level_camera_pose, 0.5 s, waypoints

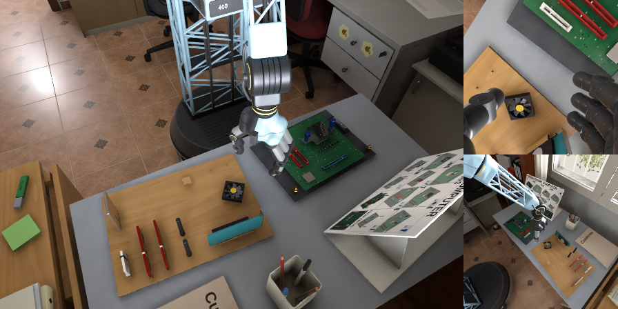R 70 691 526, 0 100 0, 91 0 -42, 88, tips 0 -60 176, 30 49 178, 0 51 178, -30 49 178. Camera 1552, -1 79 61, 100 1 0
R518673381500600500591500458088t500500500i500500500m500500500r500500500

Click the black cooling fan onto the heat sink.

R504678371500600500597500476073t500510500i500497500m500495500r500497500
